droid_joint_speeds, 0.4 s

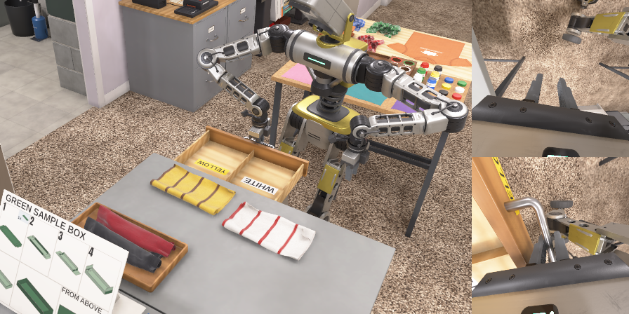R joints 67 45 -125 129 -130 67 -5, 181 -173 753, -15 -3 -99, -97 -21 16, 16. L joints 76 82 -92 134 83 -84 -35, 273 300 911, -11 -1 -99, -99 -5 11, 30. Torso joints 434. Base. Camera 1580 835 1952, -62 -51 -59, -66 75 5

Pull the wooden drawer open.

[0.02, 0.01, 0.01, 0.02, 0.04, 0.01, -0.01, 0.86, 0.00, -0.01, 0.01, 0.00, -0.01, 0.01, 0.01, 0.73, 0.000, 0.000, 0.000, 0.000]
